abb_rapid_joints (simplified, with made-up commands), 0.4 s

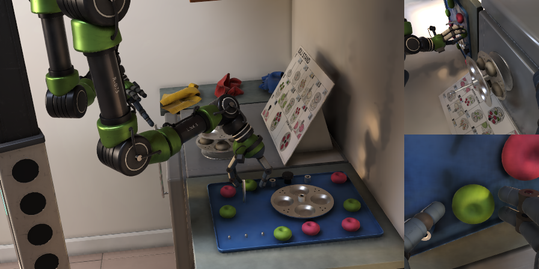R joints -18 -2 97 -36 -76 -115, 482 -154 879, 0 0 -100, -73 69 0, 55, tips 0 -37 146, 12 35 146, -12 35 146. L joints 52 -9 107 34 -106 -136, 345 299 986, 18 -92 -35, 30 39 -87, 126, tips 0 75 145, 12 -74 147, -12 -74 147. Torso joints 747. Base. Camera -230 -1378 1704, 38 82 -42, 89 -45 -7
T_ROB_R: MoveAbsJ [-18.2,-2.2,96.8,-35.6,-75.9,-115.3], v10, fine, tool0;
T_ROB_R: g_MoveTo 55.2;
T_ROB_R: Set_thumb [0.0,-37.0,145.5];
T_ROB_R: Set_index [11.5,35.2,146.2];
T_ROB_R: Set_middle [-11.5,35.4,146.4];
T_ROB_L: MoveAbsJ [51.6,-8.6,107.0,34.2,-105.6,-136.2], v10, fine, tool0;
T_ROB_L: g_MoveTo 126.1;
T_ROB_L: Set_thumb [0.0,75.2,145.4];
T_ROB_L: Set_index [11.5,-74.1,146.5];
T_ROB_L: Set_middle [-11.5,-74.1,146.5];
Set_torso [747.3];
Set_base [0.0,0.0,0.0];

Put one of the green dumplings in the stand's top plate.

T_ROB_R: MoveAbsJ [-18.2,-2.0,96.5,-35.6,-75.9,-115.3], v10, fine, tool0;
T_ROB_R: g_MoveTo 42.3;
T_ROB_R: Set_thumb [0.0,-29.0,145.6];
T_ROB_R: Set_index [11.5,29.9,146.2];
T_ROB_R: Set_middle [-11.5,27.7,146.5];
